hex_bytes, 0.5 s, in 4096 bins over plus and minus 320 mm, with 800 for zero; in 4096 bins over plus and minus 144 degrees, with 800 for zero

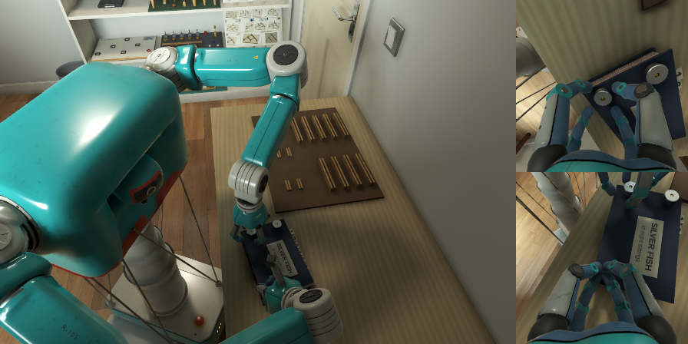R 23 730 304, -36 76 53, 89 46 -6, 4, tips 0 -10 124, 10 0 123, 0 8 123, -9 0 122. L -21 732 454, 0 100 -1, 82 0 57, 42, tips 0 28 123, 27 0 124, 0 -28 123, -28 0 123. Base. Camera 1549, 0 74 67, 100 0 0

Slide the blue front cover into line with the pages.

800800800800800800F6C800800800800800800800800800800800800800800800800800800AA8800800800800800800800800800800800800800800800
